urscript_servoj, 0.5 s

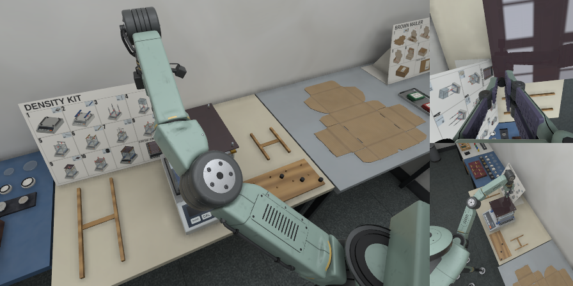R joints -17 116 81 48 75 113 95, 828 -104 1093, 0 0 -100, -76 65 0, 12. Torso joints 606. Base. Camera 425 235 1542, 34 -55 -76, -84 -54 1
servoj([-0.2994, 2.0262, 1.4177, 0.8390, 1.3114, 1.9770, 1.6548])
rq_move(229)
set_torso([0.606])
set_base([0.000, 0.000, 0.0000])

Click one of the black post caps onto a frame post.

servoj([-0.3114, 2.0118, 1.4180, 0.8671, 1.3118, 1.9618, 1.6422])
rq_move(255)
